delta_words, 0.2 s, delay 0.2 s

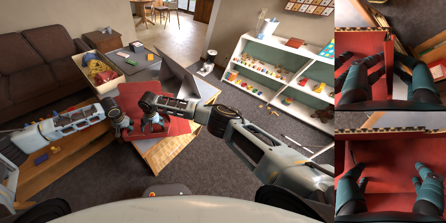R -85 581 331, 0 100 0, -99 0 -10, 104, tips 19 -60 131, 19 60 131, -19 60 131, -19 -61 131. L -236 575 310, -1 100 8, -99 0 -10, 7, tips 19 11 128, 19 -12 128, -19 -12 128, -19 11 129. Base. Head -3 53. Camera 1416, 0 80 61, 100 0 0

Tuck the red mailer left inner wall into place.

R right 1 down 5 away 1 tipaway 0 close 1t500500500i500500501m500500500r500501501 L left 2 up 5 away 15 tipaway 15 tipleft 2 close 7t500497500i500504500m500503500r500495499 B500500500
